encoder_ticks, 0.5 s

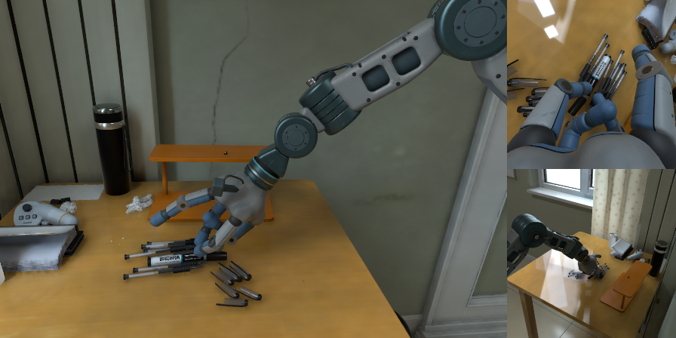R joints 0 -25 45 91 -12 8 75, 721 313 39, 42 43 -80, 72 -70 0, 9, tips 0 -12 158, 93 0 158, 0 16 158, 24 0 99. Torso joints 505. Camera 316 686 422, 57 -72 -39, -78 -63 3
2049,1760,2558,3086,1906,2144,2903,9,0,-12,158,93,0,158,0,16,158,24,0,99,505

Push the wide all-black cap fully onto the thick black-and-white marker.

2049,1761,2560,3084,1906,2143,2902,4,0,-11,158,93,0,158,0,12,158,24,0,99,505
